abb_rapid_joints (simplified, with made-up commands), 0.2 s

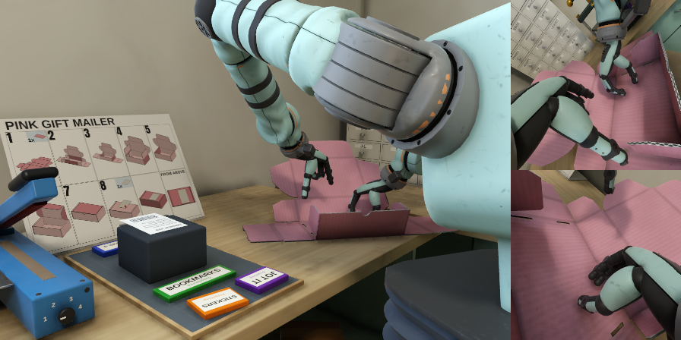R joints 81 54 -88 103 57 -43 81, 541 -85 816, -3 18 -98, 92 40 4, 26, tips 13 20 104, 17 59 105, 4 58 105. L joints 119 46 -128 97 25 10 79, 544 37 905, 7 -17 -98, -41 89 -18, 61, tips 13 11 103, 13 -89 104, 5 -37 62. Torso joints 206. Base. Camera -318 511 1118, 92 -34 -17, -34 -94 1
T_ROB_R: MoveAbsJ [80.9,54.3,-88.5,102.8,56.5,-43.3,80.8], v10, fine, tool0;
T_ROB_R: g_MoveTo 26.4;
T_ROB_R: Set_thumb [12.7,19.6,104.0];
T_ROB_R: Set_index [17.3,59.2,105.5];
T_ROB_R: Set_middle [4.0,58.1,104.7];
T_ROB_L: MoveAbsJ [119.3,46.4,-128.4,96.7,25.2,10.5,79.1], v10, fine, tool0;
T_ROB_L: g_MoveTo 61.3;
T_ROB_L: Set_thumb [13.0,10.9,103.1];
T_ROB_L: Set_index [13.2,-89.3,103.7];
T_ROB_L: Set_middle [4.9,-36.6,62.4];
Set_torso [205.5];
Set_base [0.0,0.0,0.0];

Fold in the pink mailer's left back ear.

T_ROB_R: MoveAbsJ [79.8,53.8,-88.3,102.1,55.0,-42.7,81.1], v30, fine, tool0;
T_ROB_R: g_MoveTo 26.7;
T_ROB_R: Set_thumb [13.4,19.9,104.4];
T_ROB_R: Set_index [17.3,59.3,105.5];
T_ROB_R: Set_middle [3.8,59.2,104.9];
T_ROB_L: MoveAbsJ [122.6,44.3,-134.5,92.6,24.4,15.9,80.9], v150, fine, tool0;
T_ROB_L: g_MoveTo 61.4;
T_ROB_L: Set_thumb [13.2,11.2,103.4];
T_ROB_L: Set_index [13.2,-89.4,104.0];
T_ROB_L: Set_middle [5.7,-36.9,62.8];
Set_base [0.1,0.0,0.0];
